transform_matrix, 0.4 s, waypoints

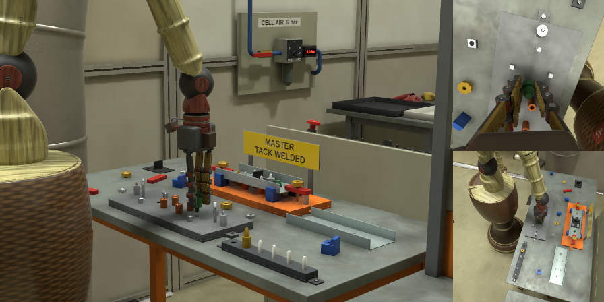R 458 -56 63, 0 0 -100, -88 -47 1, 25. Base. Camera -264 -1592 530, 45 87 -20, 89 -46 0
matrix: 0.474 -0.880 -0.004 0.458 -0.880 -0.474 -0.005 -0.056 0.002 0.006 -1.000 0.063; gripper: 0.025
base: 0.000 0.000 0.000

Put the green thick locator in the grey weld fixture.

matrix: 0.474 -0.880 0.002 0.458 -0.880 -0.474 -0.001 -0.058 0.002 -0.001 -1.000 0.053; gripper: 0.019
